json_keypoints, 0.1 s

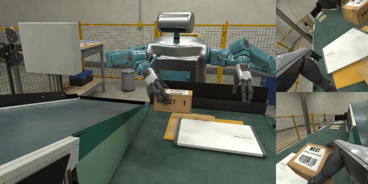R 720 30 170, -4 70 -72, 100 8 2, 96, tips 15 -13 121, 21 111 120, 4 110 122. L 557 324 139, -1 0 -100, -97 -25 1, 96, tips 15 12 123, 21 -106 124, 4 -106 125. Camera 1557 128 462, -92 -24 -32, -26 97 0
{"right": {"points": [724.8, -53.8, 255.9, 662.1, 25.3, 168.9, 777.7, 34.5, 171.3], "thumb": [15.4, -13.2, 121.0], "index": [21.0, 110.7, 120.1], "middle": [4.1, 110.3, 121.7]}, "left": {"points": [558.2, 324.4, 259.1, 501.1, 309.6, 139.6, 613.3, 339.1, 138.6], "thumb": [15.2, 12.0, 123.1], "index": [21.2, -105.7, 124.2], "middle": [4.1, -106.2, 125.3]}}

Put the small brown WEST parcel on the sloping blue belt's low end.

{"right": {"points": [730.3, -105.5, 279.1, 671.2, -26.4, 190.3, 784.2, -17.4, 195.8], "thumb": [15.3, -3.6, 123.1], "index": [20.0, 98.0, 124.1], "middle": [4.6, 103.6, 123.1]}, "left": {"points": [567.6, 351.8, 219.1, 511.9, 332.1, 99.6, 621.1, 371.2, 98.6]}}
